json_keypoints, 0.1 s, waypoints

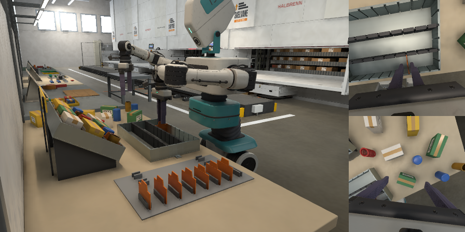R 412 -368 1036, 0 0 -100, -50 -87 0, 128. L 302 -80 917, 0 0 -100, 12 -99 0, 24. Base. Camera 747 1058 1259, -40 -88 -25, -91 41 1
{"right": {"points": [412.5, -367.4, 1156.4, 448.9, -303.4, 1036.2, 375.6, -431.9, 1036.6]}, "left": {"points": [302.2, -79.2, 1036.6, 304.7, -101.4, 916.6, 299.5, -57.7, 916.5]}, "base": [0.0, 0.0, 0.000]}

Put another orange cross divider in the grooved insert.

{"right": {"points": [412.7, -367.2, 1158.0, 449.3, -303.2, 1037.8, 376.0, -431.8, 1038.2]}, "left": {"points": [308.8, -13.7, 1084.2, 314.7, -34.7, 964.2, 302.4, 7.5, 964.3]}, "base": [0.4, 0.0, 0.000]}
